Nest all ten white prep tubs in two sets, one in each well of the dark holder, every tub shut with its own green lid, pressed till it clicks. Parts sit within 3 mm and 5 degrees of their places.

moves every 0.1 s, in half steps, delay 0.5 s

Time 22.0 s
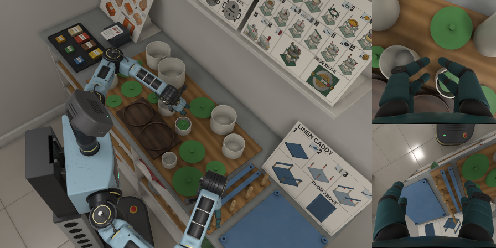C556 R528804362500600500475500597112t519434631i519566631m481566631r481434631e493772298 L501847508522591535585500447014t519515631i519484631m481484631r481516631e422787526

L398502561502454500500
L393506549502454500500
L387508538500454502500e423484480
L382512528500454502500
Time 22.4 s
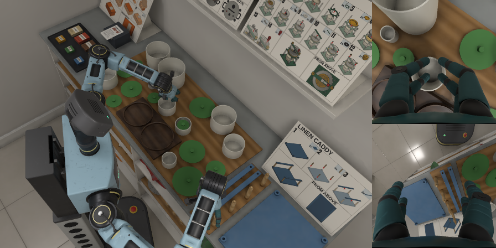C556 R528804362500600500475500597112t519434631i519566631m481566631r481434631e493772298 L488845525513591538595499470014t519515631i519484631m481484631r481516631e408784527

L379514519500454502500
L378516509500454502500
L377518497500456500500e423480456
L376518487500458500500
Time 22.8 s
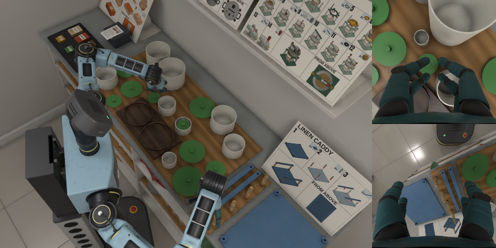C556 R528804363500600500475500597112t519434631i519566631m481566631r481434631e493772298 L470845537502591541600499498014t519515631i519484631m481484631r481516631e394780524

L377518479498460500500
L378518473498460502500
L388522470498464502500e442476444
L400524468500468502500e454482448
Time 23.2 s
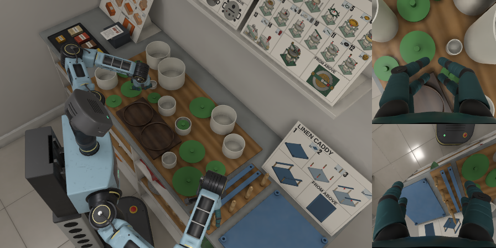C556 R528804363500600500475500597112t519434631i519566631m481566631r481434631e493772298 L449848541490591540597499525014t519515631i519484631m481484631r481516631e381776519

L425526474500476502500e468490463
L452524483
L477516490498494500500
hold
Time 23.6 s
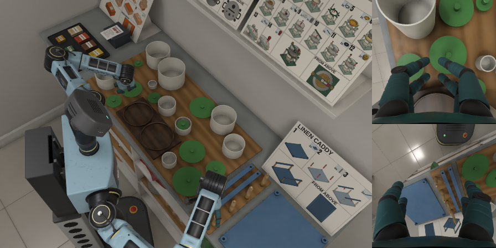C556 R528804362500600500475500597112t519434631i519566631m481566631r481434631e493771298 L428851539481591536588499548014t519515631i519484631m481484631r481516631e368772509

L498502498500498500500
hold
hold
hold
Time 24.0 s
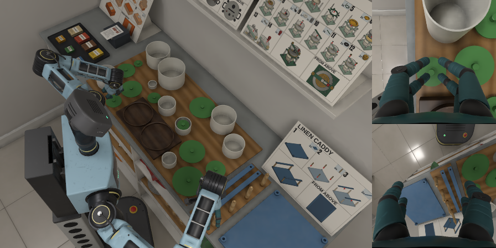C556 R528804362500600500475500597112t519434631i519566631m481566631r481434631e493771298 L413856534475591533579499561014t519515631i519484631m481484631r481516631e361769502

hold
hold
hold
hold
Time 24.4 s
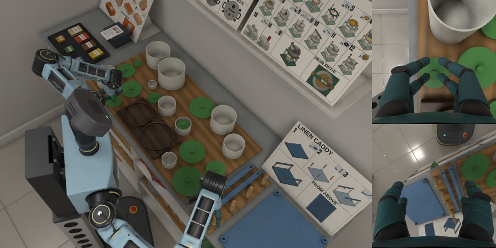C556 R528804363500600500475500597112t519434631i519566631m481566631r481434631e493771298 L412857534475591532578500562014t519515631i519484631m481484631r481516631e361769501

hold
L498508496
L500516496
L500522498
L500520498
L498516498
L498512498
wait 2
